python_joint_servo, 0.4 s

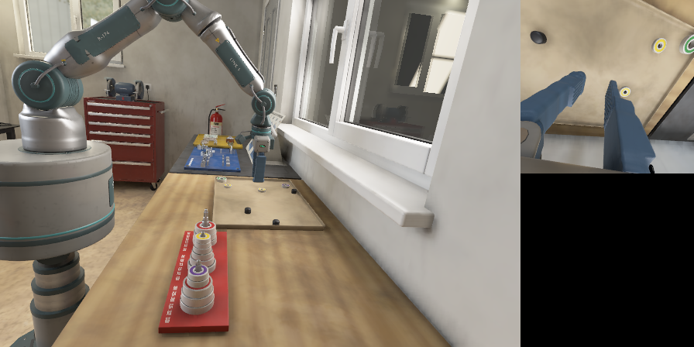R joints 23 45 93 13 42 -9, 602 -200 890, 8 13 -99, 39 91 15, 35. Torso joints 200. Base. Camera 116 -991 1156, 51 81 -27, 86 -51 9
arm.servo_j([0.397, 0.780, 1.618, 0.225, 0.732, -0.160])
arm.gripper.move(0.035)
torso.move(0.200)
base.move(0.000, 0.000, 0.000)

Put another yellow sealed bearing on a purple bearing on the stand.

arm.servo_j([0.273, 0.900, 1.455, 0.221, 0.768, -0.026])
